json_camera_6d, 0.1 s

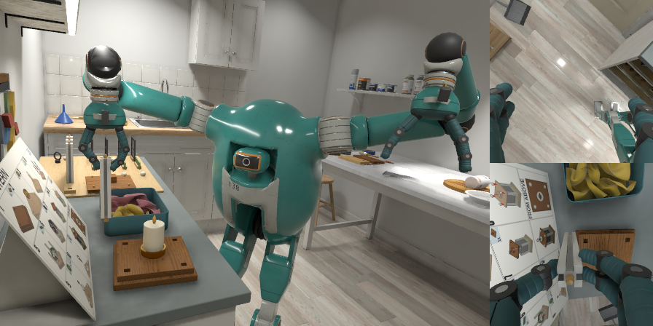R -334 1 795, -8 97 25, 92 -2 39, 17, tips 0 -18 145, 12 16 146, -12 15 146. L 374 -10 688, -21 98 -5, -92 -18 36, 126, tips 0 75 145, 12 -74 147, -12 -74 147. Base. Camera 451, 10 -97 -23
{"right": {"position": [-0.334, 0.001, 0.795], "rotation": [-0.386, -0.260, 0.885, 0.919, -0.022, 0.394], "gripper": 0.017, "thumb": [0.000, -0.018, 0.145], "index": [0.012, 0.016, 0.146], "middle": [-0.012, 0.015, 0.146]}, "left": {"position": [0.374, -0.010, 0.688], "rotation": [-0.342, -0.120, -0.932, -0.915, -0.182, 0.360], "gripper": 0.126, "thumb": [0.000, 0.075, 0.145], "index": [0.012, -0.074, 0.147], "middle": [-0.012, -0.074, 0.147]}, "base": [0.000, 0.000, 0.000]}

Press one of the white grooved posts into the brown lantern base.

{"right": {"position": [-0.300, 0.021, 0.753], "rotation": [-0.372, -0.253, 0.893, 0.924, -0.015, 0.381], "gripper": 0.002, "thumb": [0.000, 0.004, 0.134], "index": [0.012, -0.001, 0.139], "middle": [-0.012, -0.002, 0.139]}, "left": {"position": [0.374, -0.009, 0.688], "rotation": [-0.342, -0.120, -0.932, -0.915, -0.183, 0.360], "gripper": 0.126, "thumb": [0.000, 0.075, 0.145], "index": [0.012, -0.074, 0.147], "middle": [-0.012, -0.074, 0.147]}, "base": [0.000, 0.000, 0.000]}
